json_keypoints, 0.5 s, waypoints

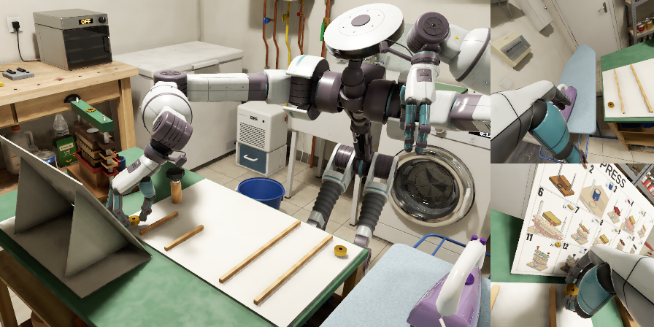R 877 -334 40, 0 0 -100, 78 -63 0, 21, tips 21 37 152, 34 79 154, 9 80 153. L 515 251 285, 0 0 -100, -94 -34 0, 119, tips 21 14 152, 30 -130 154, 6 -130 154. Camera 1583 394 684, -78 -44 -44, -50 87 3
{"right": {"points": [877.3, -333.9, 159.8, 861.2, -321.0, 39.8, 893.6, -347.0, 39.9], "thumb": [20.8, 37.2, 152.2], "index": [34.1, 78.6, 154.5], "middle": [8.5, 79.6, 153.4]}, "left": {"points": [515.0, 251.4, 405.4, 449.3, 227.5, 285.6, 580.0, 274.9, 285.2], "thumb": [21.4, 13.6, 151.9], "index": [29.9, -129.6, 153.6], "middle": [5.8, -130.1, 154.5]}}

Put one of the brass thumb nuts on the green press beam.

{"right": {"points": [863.0, -366.2, 233.7, 851.2, -360.2, 113.7, 874.4, -372.4, 113.7], "thumb": [22.8, 51.6, 148.3], "index": [32.0, 69.7, 152.5], "middle": [8.4, 73.8, 151.6]}, "left": {"points": [514.5, 251.8, 405.8, 448.9, 227.9, 286.0, 579.6, 275.3, 285.6]}}
